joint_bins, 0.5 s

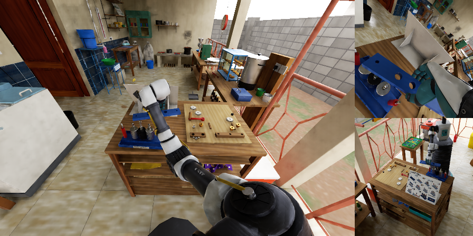R joints 49 12 92 -3 -103 18, 595 -348 1018, -1 1 -100, 90 -43 -1, 44, tips 15 17 125, 21 76 126, 3 76 126, -12 76 121, -28 72 109. Torso joints 319. Base. Head -40 36. Camera 88 -61 1432, 59 -52 -62, -64 -76 3

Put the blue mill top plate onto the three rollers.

147 75 78 51 142 181 77 128 128 128 128 128 128 128 128 128 128 128 128 128 128 128 128 128 128 128 128 128
